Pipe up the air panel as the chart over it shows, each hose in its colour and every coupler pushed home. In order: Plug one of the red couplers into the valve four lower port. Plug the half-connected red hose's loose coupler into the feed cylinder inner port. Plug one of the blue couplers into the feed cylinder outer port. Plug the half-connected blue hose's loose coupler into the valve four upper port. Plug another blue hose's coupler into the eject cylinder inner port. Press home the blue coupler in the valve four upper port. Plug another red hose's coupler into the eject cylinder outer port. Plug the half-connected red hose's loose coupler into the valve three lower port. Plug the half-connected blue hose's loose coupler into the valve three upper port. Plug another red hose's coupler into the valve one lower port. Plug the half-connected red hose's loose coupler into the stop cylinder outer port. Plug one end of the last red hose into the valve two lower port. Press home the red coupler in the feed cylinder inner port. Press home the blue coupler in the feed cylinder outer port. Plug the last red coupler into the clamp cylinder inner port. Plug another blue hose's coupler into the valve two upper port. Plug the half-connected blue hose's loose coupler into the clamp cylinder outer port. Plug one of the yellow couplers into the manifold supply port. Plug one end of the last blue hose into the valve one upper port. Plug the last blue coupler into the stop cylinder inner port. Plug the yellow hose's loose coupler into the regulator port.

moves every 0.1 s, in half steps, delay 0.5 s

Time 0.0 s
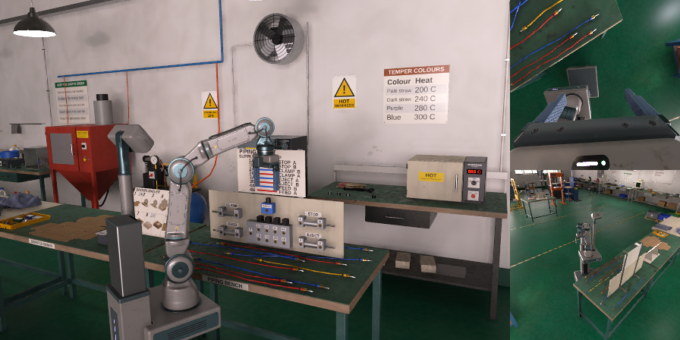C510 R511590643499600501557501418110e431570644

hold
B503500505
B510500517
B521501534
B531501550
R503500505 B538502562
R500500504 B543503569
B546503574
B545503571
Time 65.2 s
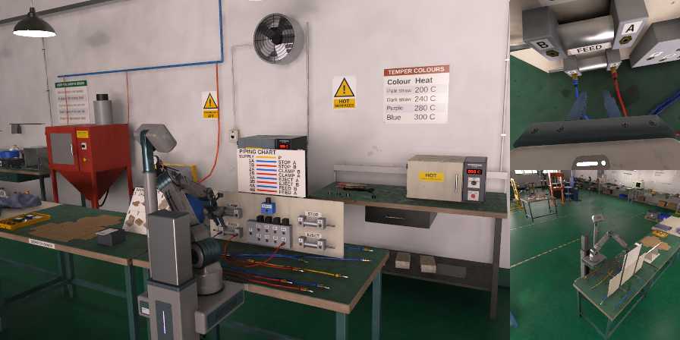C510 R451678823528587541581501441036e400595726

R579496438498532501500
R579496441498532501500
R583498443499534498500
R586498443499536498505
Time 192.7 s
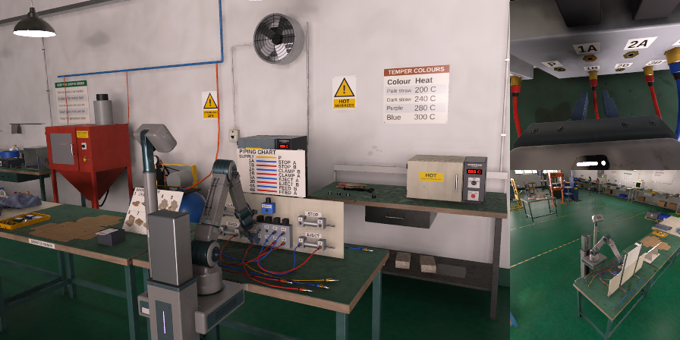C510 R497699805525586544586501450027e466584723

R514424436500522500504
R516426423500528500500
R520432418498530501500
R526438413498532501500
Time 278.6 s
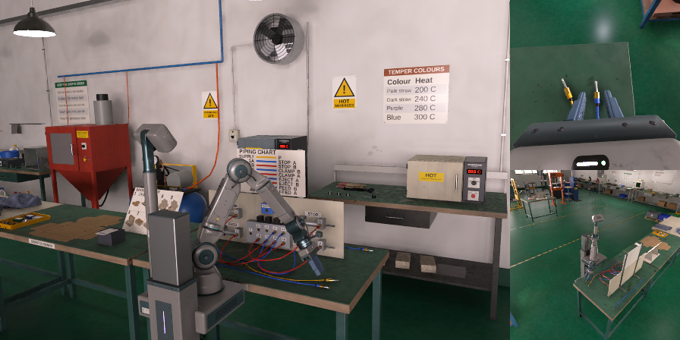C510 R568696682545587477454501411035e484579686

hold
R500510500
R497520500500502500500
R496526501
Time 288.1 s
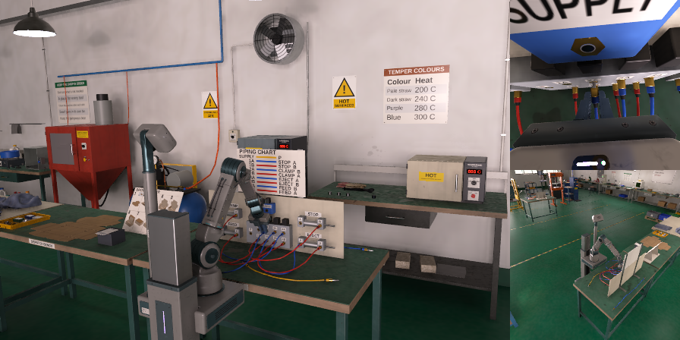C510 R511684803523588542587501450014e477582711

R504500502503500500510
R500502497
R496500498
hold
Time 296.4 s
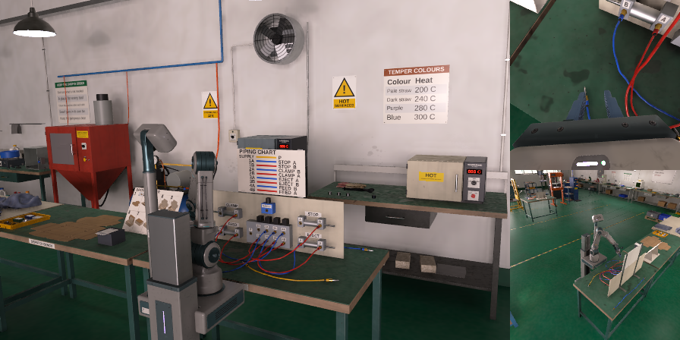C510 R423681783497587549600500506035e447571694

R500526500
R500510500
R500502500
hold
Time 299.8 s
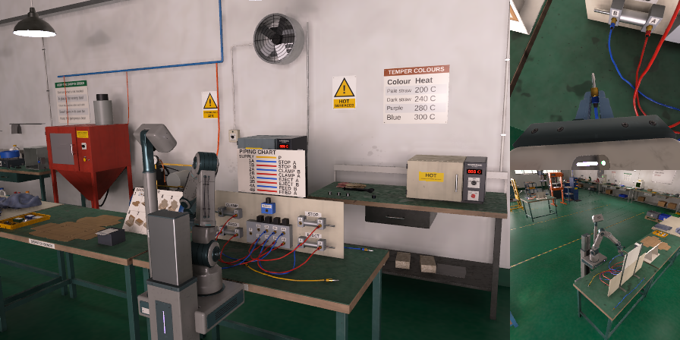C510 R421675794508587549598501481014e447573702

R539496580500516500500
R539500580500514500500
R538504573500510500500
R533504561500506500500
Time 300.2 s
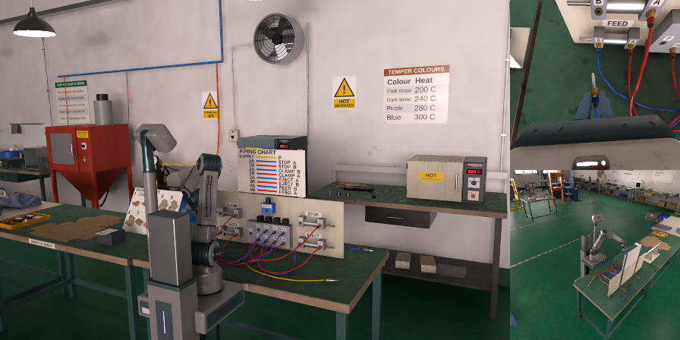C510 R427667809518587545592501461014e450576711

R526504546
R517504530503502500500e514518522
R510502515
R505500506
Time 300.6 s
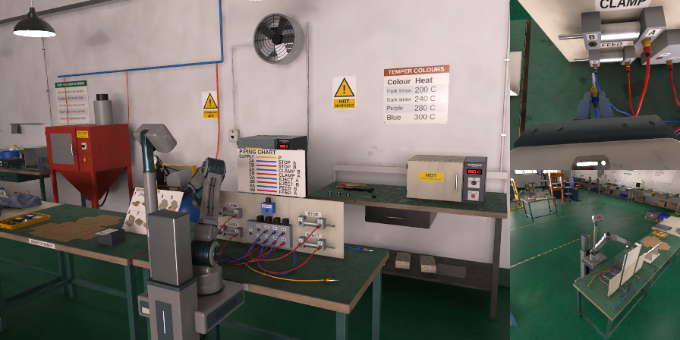C510 R435667826523588542587501451014e453583725

hold
hold
hold
hold
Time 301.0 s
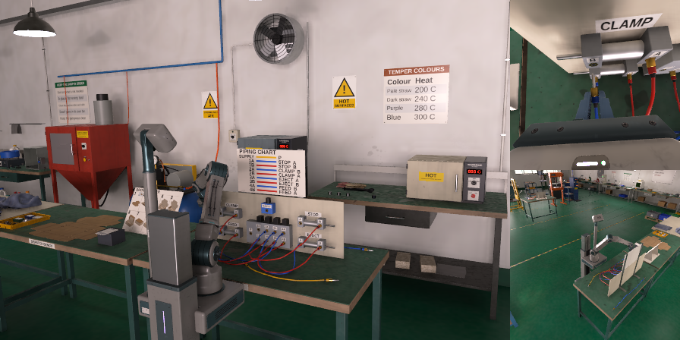C510 R440668835524588542586501449014e456588733

R503496500
R506494500
R507494502
R507498505
R505500506499502498500
R505500506
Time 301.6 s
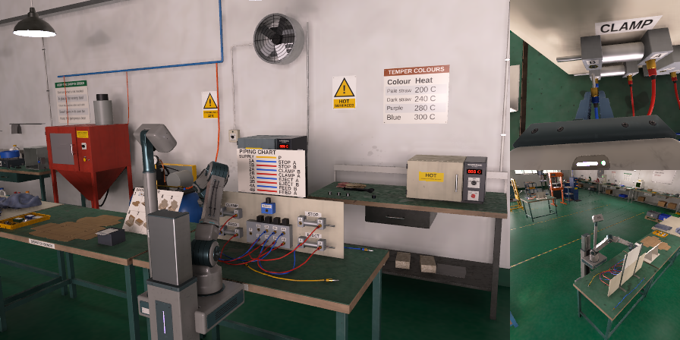C510 R440668835524587542586501449014e456589733

R504500505500500500500
R505500503
R504500505
R501500507
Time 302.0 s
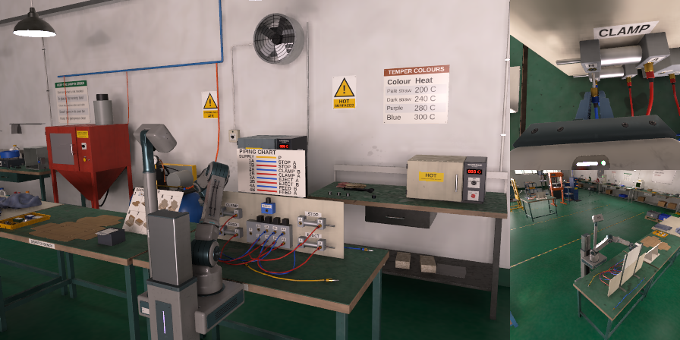C510 R442667836524587542586501449014e457589733

R501500507
R504498507
R506496508
R508498509
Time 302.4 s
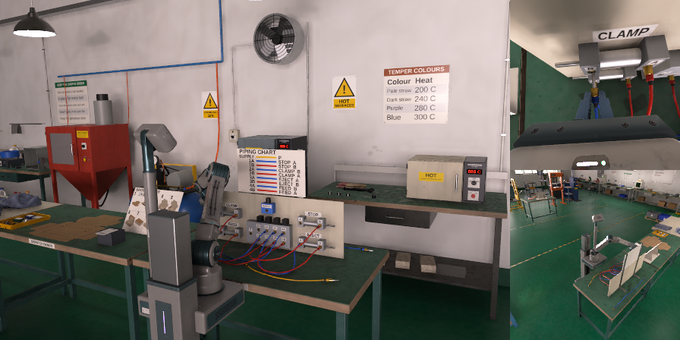C510 R442667837525587542586501448014e457589734

R507498505
hold
hold
R504500502
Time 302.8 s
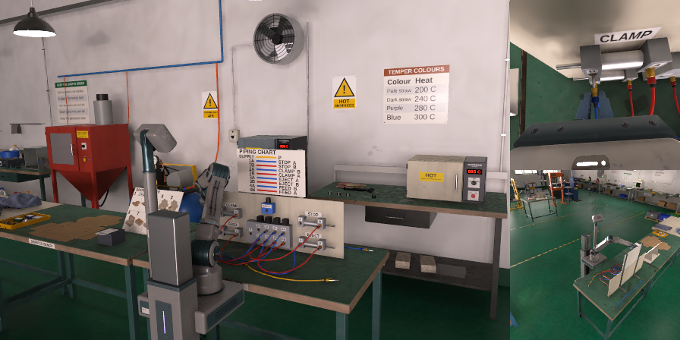C510 R443667838524588542586501449014e457590735

R507500505
R508500506
R508500509
R509498511
R509496511
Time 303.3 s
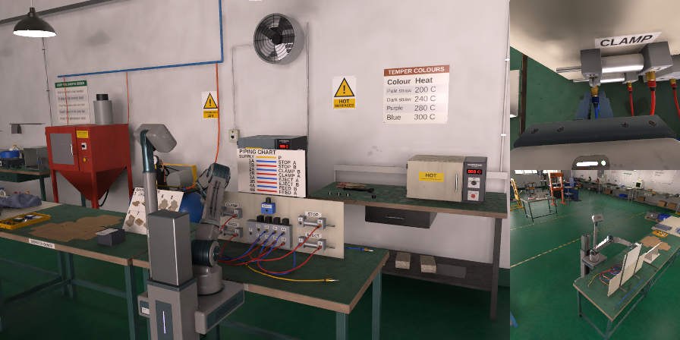C510 R443667839524588542586501449014e457591736

R511496509
R511496509
hold
R509496508
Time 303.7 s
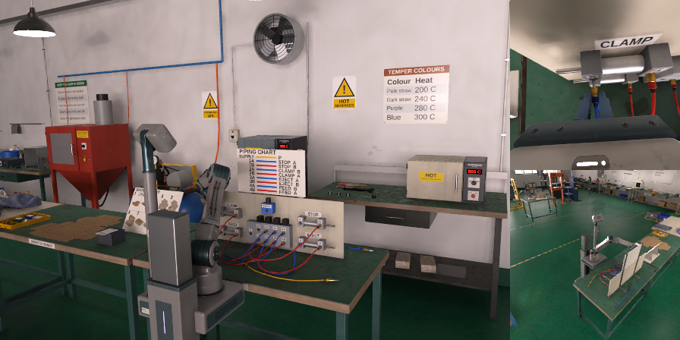C510 R444667840524588541586501449014e458592737

hold
hold
R506498500502502499514
R502498496502502499510
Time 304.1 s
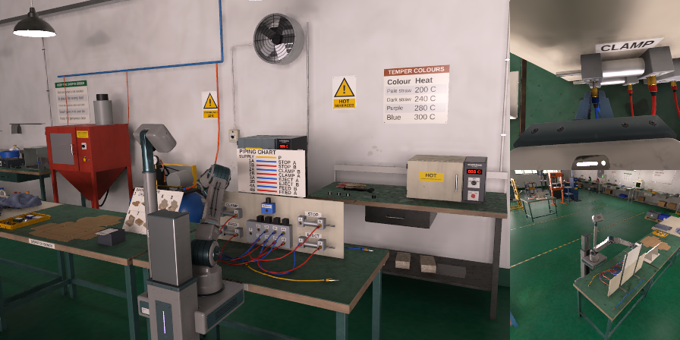C510 R445667841524588541586501449014e458593738

hold
hold
R496500498
hold
hold
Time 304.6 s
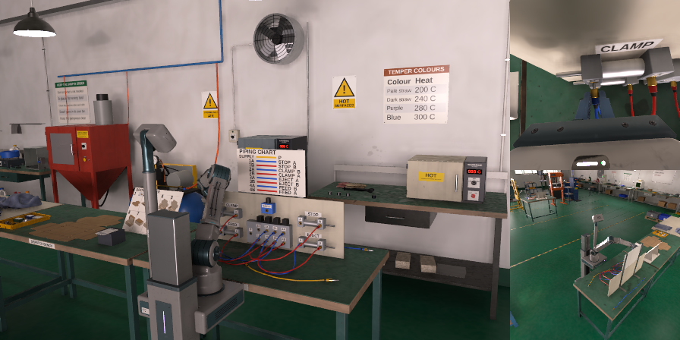C510 R445667841524588541586501448027e458593738

R498500501500498500500
hold
R500500500
hold
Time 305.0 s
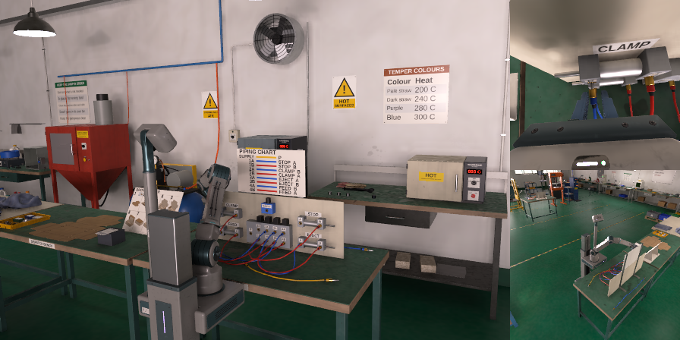C510 R445667841525588541585501448024e458592737

hold
R492502488502500499503
R483504477504498499494
R478504471504498499500
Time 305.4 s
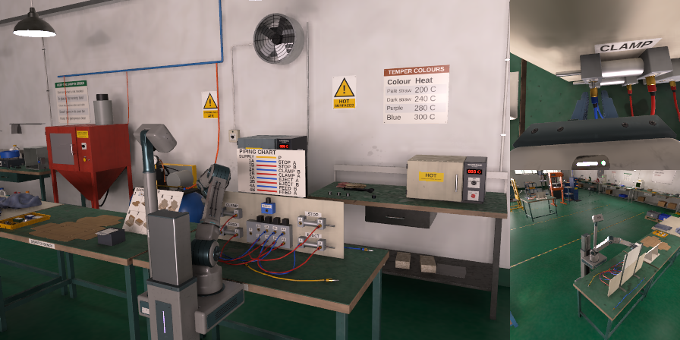C510 R445667841524588542586501449024e458592737

R481506471502498499487
R488506479500500500500
R493504485
hold
hold
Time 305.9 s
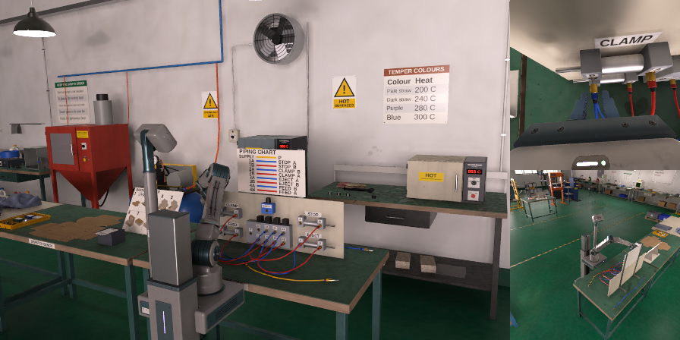C510 R443667839524587543586501449022e457590735

R502500506
R506500510
R509498514
R509498514
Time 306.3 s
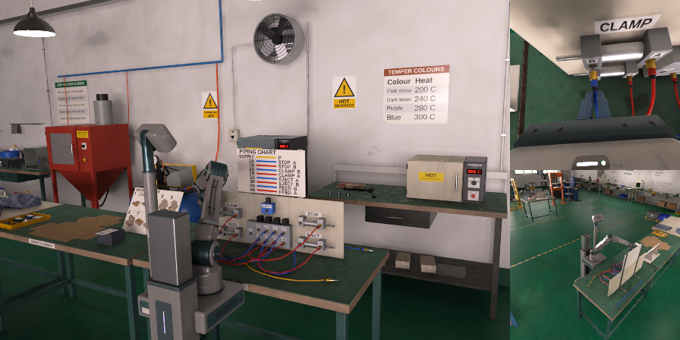C510 R440668834525586544586501449008e455588732

R509498514
R511502517502500499497
R511502519502500499508
R514502522
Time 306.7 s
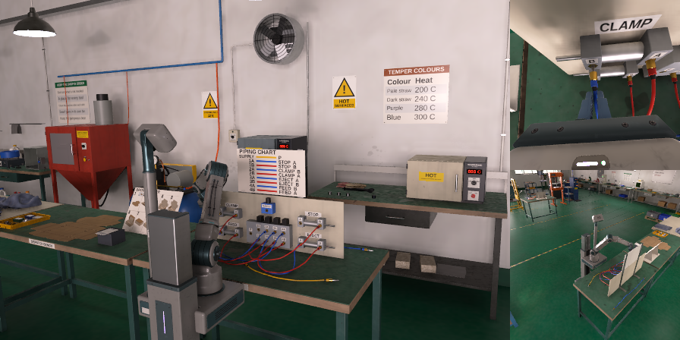C510 R441668835524587544586501449008e455588733

R516506526502500499514
R515506521502500499497
R509504511501500502487
R504498505
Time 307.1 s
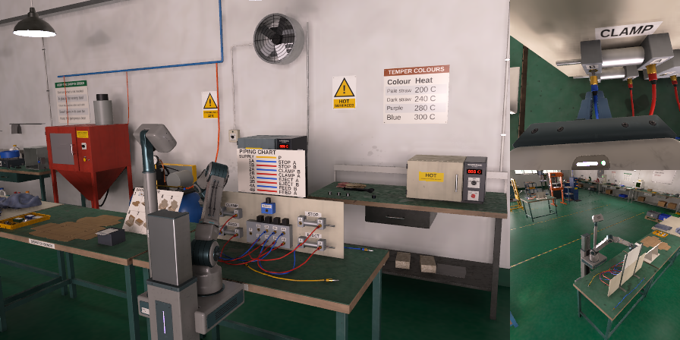C510 R442668837525587543586501449009e456589734

R504498505
R502498506502498499500
R501498504502498499495
hold
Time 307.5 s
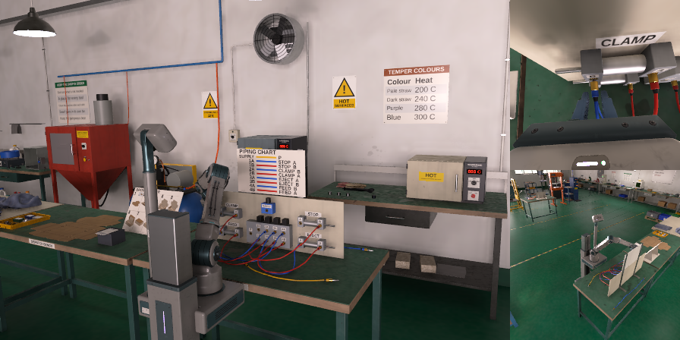C510 R444669841525587543586500449018e457591737

hold
hold
R503498503502500499514
R503498503502500499511
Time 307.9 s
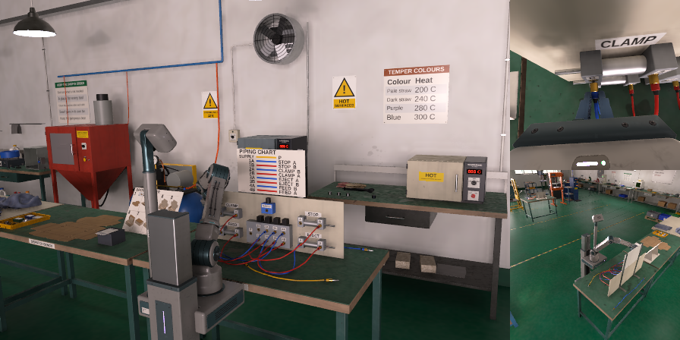C510 R444669841524587543586501449014e457592737

R501500502
hold
hold
hold
hold
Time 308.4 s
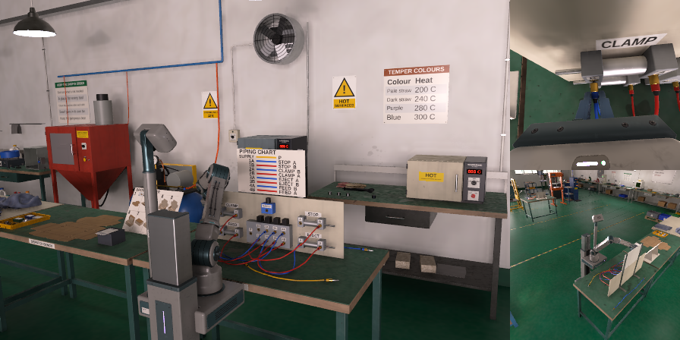C510 R444668841525587543586501450027e457592737

hold
R492500488500500500503
R485502476498500501493
R481500469
R484500472500500500491
R489500481e501492489
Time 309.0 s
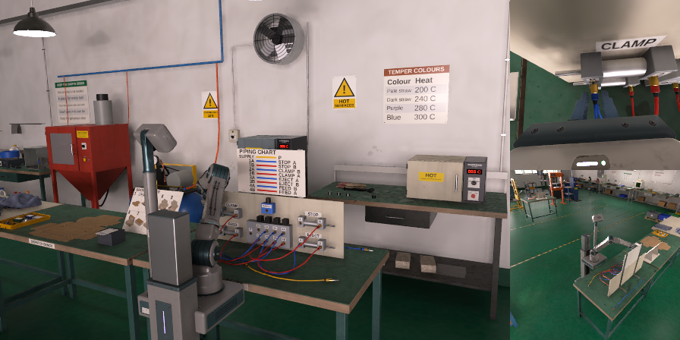C510 R445668841525586544586501450025e457592737

R494500490
R499500496
R500498497
hold
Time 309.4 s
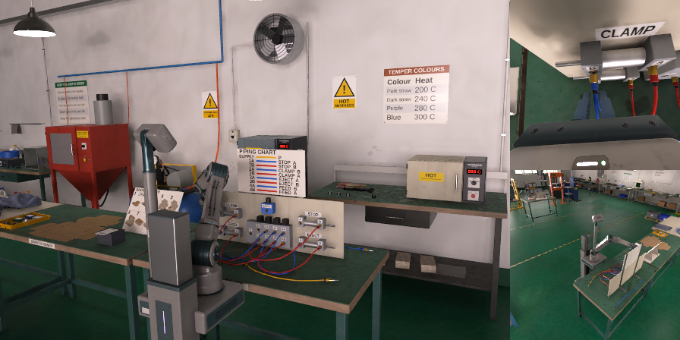C510 R442669837524587543586501450009e456590734

hold
hold
R504500505
R506500510
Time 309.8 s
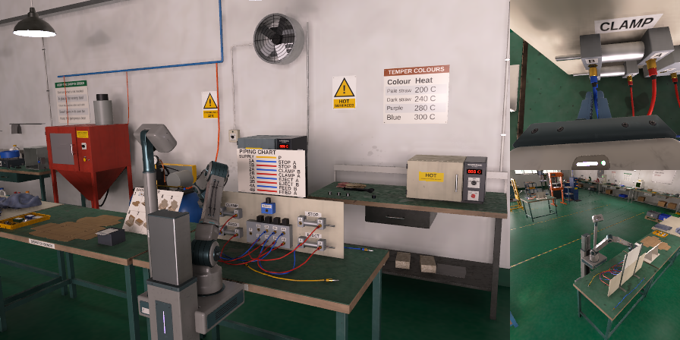C510 R440669835525587544586501450009e456588733

R508500512
R505500512
R506500510
R505500512
R505500512
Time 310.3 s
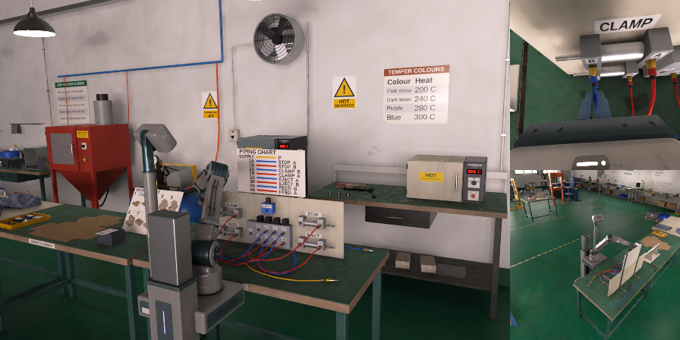C510 R441668835524587544586501450009e456588733

R506498513
R509498514500500500497
R511498517502500499508
R513500518
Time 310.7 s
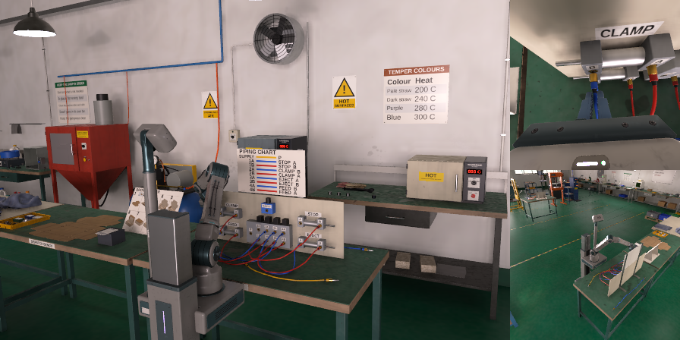C510 R442668837525587543586501450009e456590734

R511500517
hold
hold
R505500509
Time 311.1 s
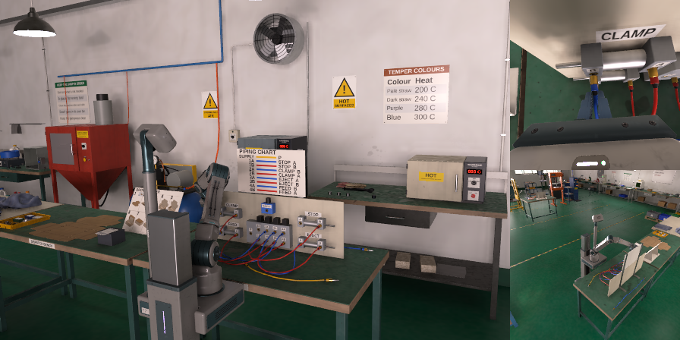C510 R442668838524587542586500449009e457591736

R501500502
R498500494
R495500488
R492500488
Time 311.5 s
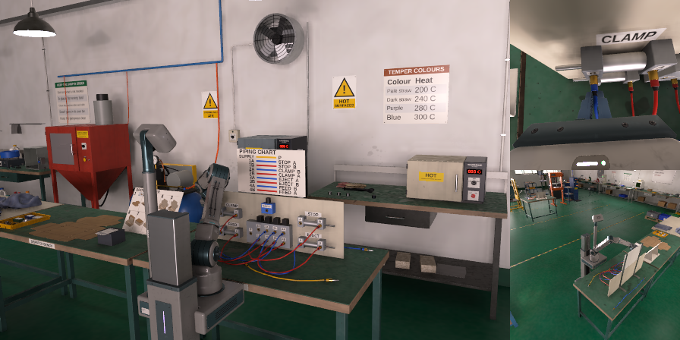C510 R443668839524587542586500449009e457592737

R495500494
hold
R500500500500498500492
hold
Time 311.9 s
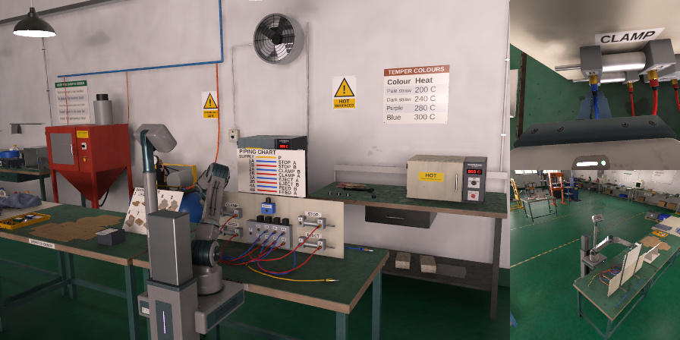C510 R443669839525587543586501449009e457591735

hold
hold
hold
R497500497
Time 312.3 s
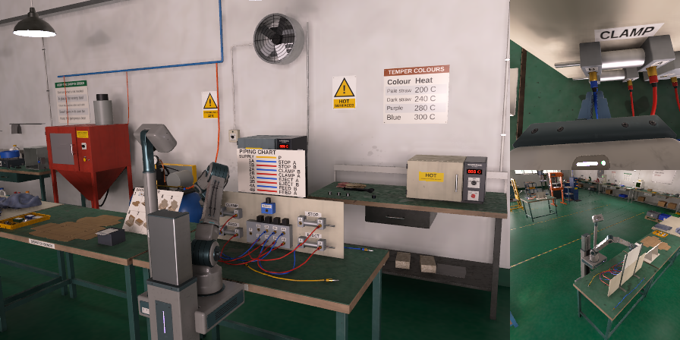C510 R442669838525587543586500449008e456590735

R495498494
R495498494
R495500494
R495500494498500501500
hold
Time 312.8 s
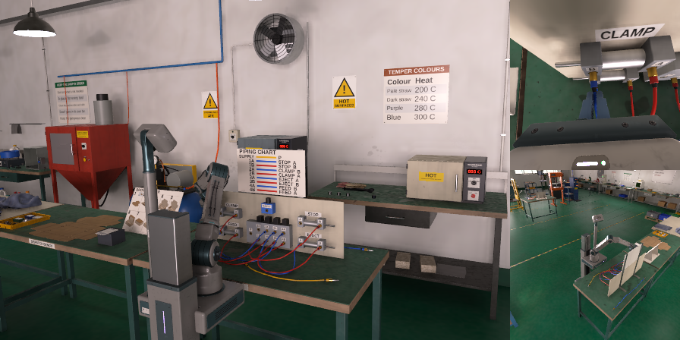C510 R442669838525586544587500450006e456590734

hold
R496498495498500501521
R497498497
R497498497
R497498497500500500500
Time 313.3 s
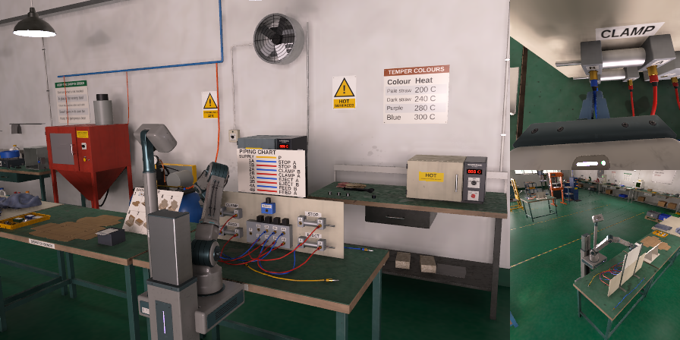C510 R442669837525586544587501450006e456589734

hold
hold
hold
R503500500
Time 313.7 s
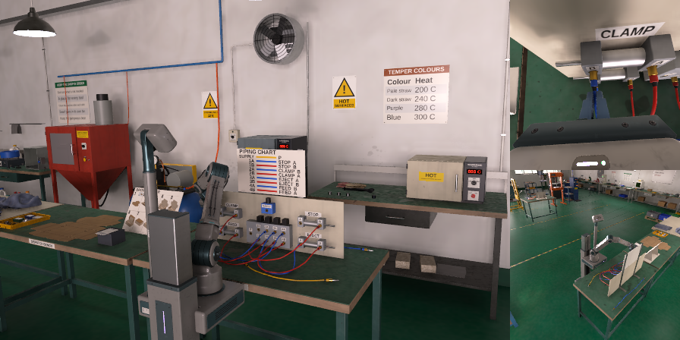C510 R442669837524587543587501450006e456590734

hold
hold
hold
R499486496
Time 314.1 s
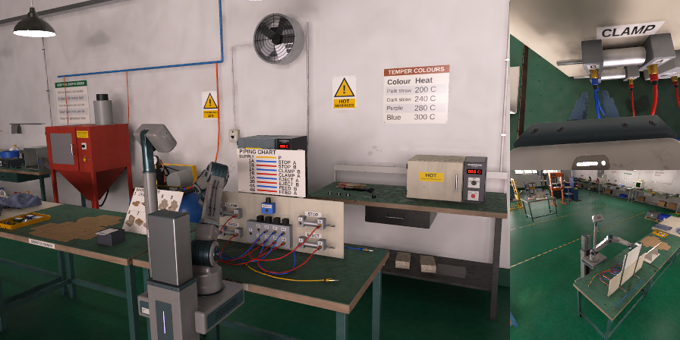C510 R441668837524587544587501450027e456589734

R498470491
R497448481
R501436470500502500500
R508430451500506500500
R515432435500506500500
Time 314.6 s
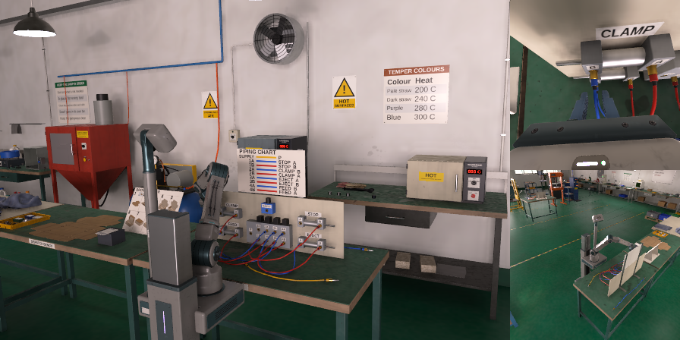C510 R442668837524587544587501450027e456589734

R528444421500508500500
R541460415500510500500
R555478414498512501500
R565488413498514501505
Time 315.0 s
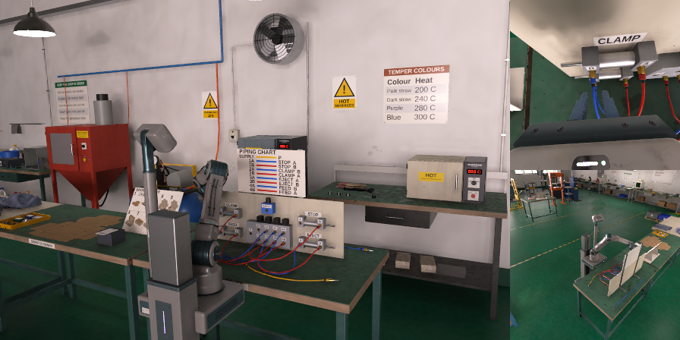C510 R441659833525587544586501449027e455585729

R574492417499514498500
R576492420499514498497
R576494423498514501500
R577494424498514501500
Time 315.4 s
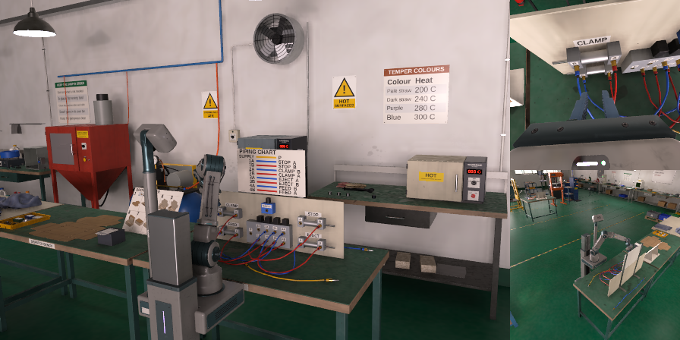C510 R447647818527586543583501445027e453576711

R581494429500514500500
R585494433499514498500
R584496435499514498500
R581500434500514500505
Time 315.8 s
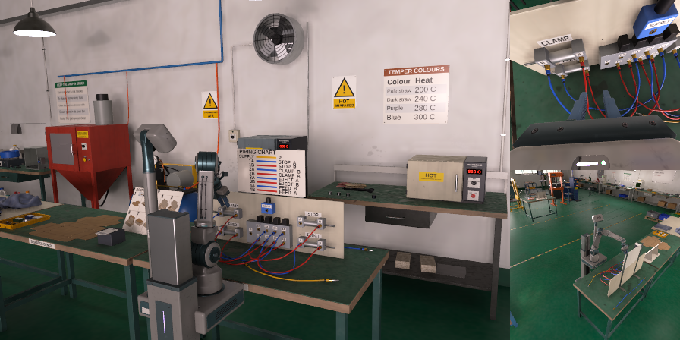C510 R461645801531586540578501437029e448571694

R579502433500514500500
R581504432500514500503
R579508433499514498500
R578508431499516498500e486500493
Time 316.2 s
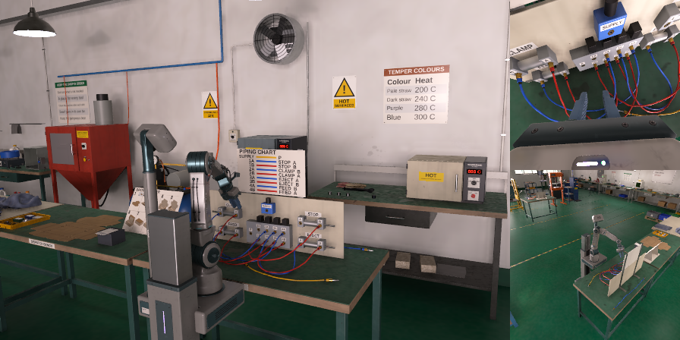C510 R478644786535587536571501430029e442569682

R579508433500516500500
R582506433500516500500
R585506430500516500500
R584506429500518500505
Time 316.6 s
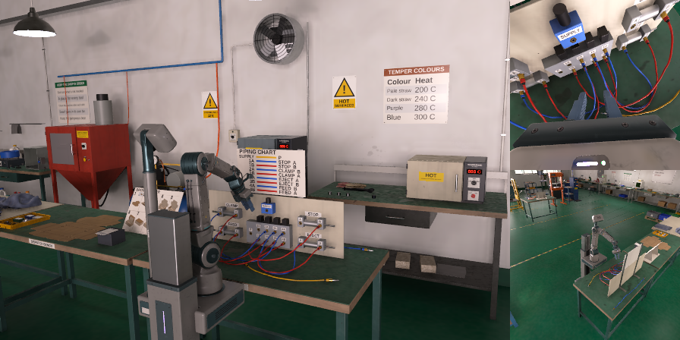C510 R495644772538587533564501423032e438569676

R584510429500520500500
R584512429499520498497
R581516429497518500500
R578518428500520500500
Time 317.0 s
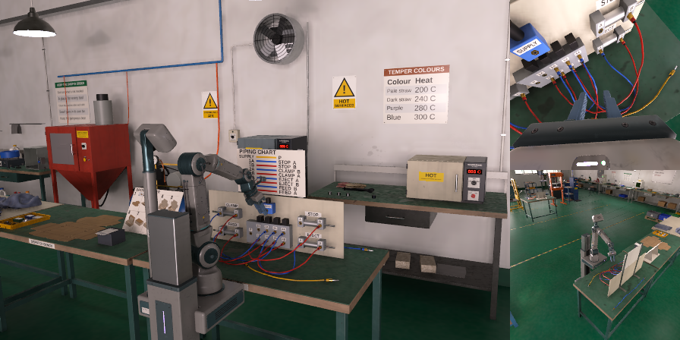C510 R512646758541587528555501416032e436569675

R578520428500520500500
R581520429499520498500
R578522428499522498500
R574526427500522500500
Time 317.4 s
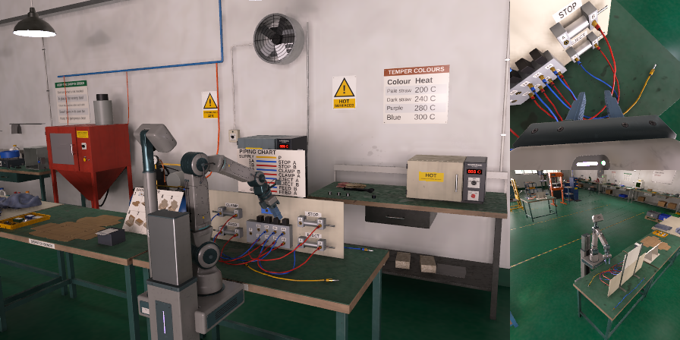C510 R529648743545587523543501410034e440569676

R573528425500522500500
R572534424500524500500
R570538428499524498500
R565546432499522498500
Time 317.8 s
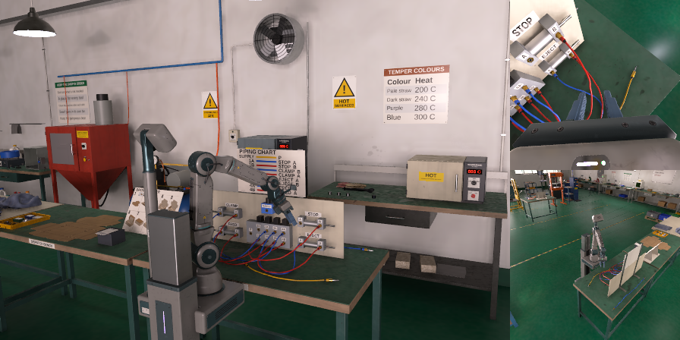C510 R546652728547587516530501405034e447569679

R563556441499522498500
R560568450500522500500
R544582465500518500500
R530592480502514499500
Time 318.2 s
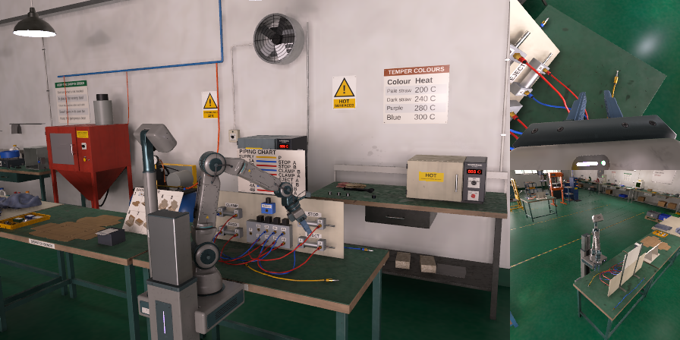C510 R561658713549587508514501401034e458570682

R517598489500512497500
R510600494499510498500
R506590498500506500500
R503572497500504500500
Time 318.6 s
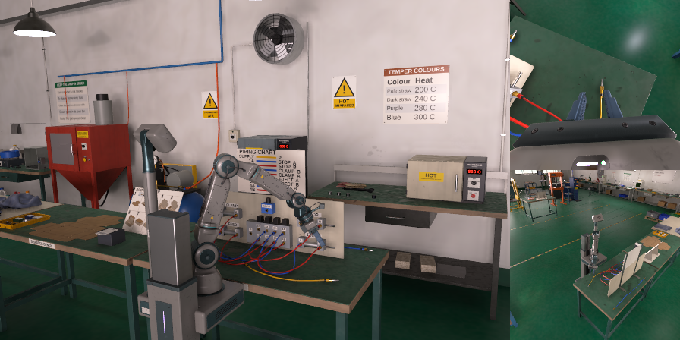C510 R575670700549587500498501400034e472574686

R502550496
R499534498
R497518497
hold
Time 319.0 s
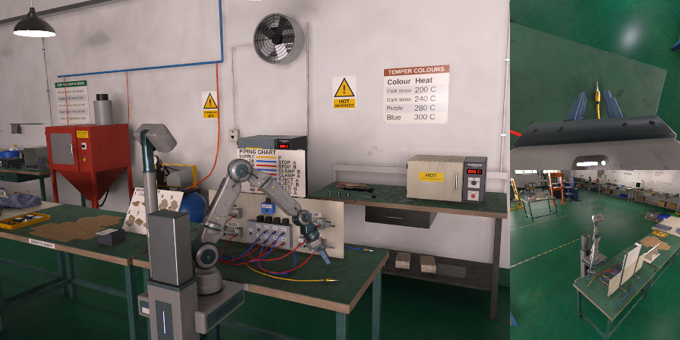C510 R579690697550587495489501401034e486581693

hold
hold
R502512499
R503526497
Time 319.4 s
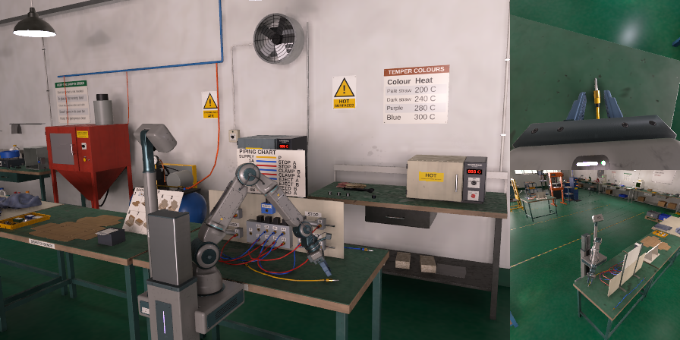C510 R580702696550587494487501401034e493586698

R502534499
R499532498
R497520500
hold
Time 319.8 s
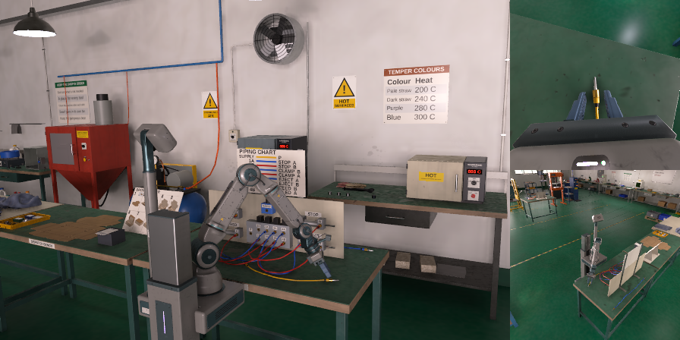C510 R580703696550587494487501401034e493586698

hold
R502502499500500500467
hold
hold
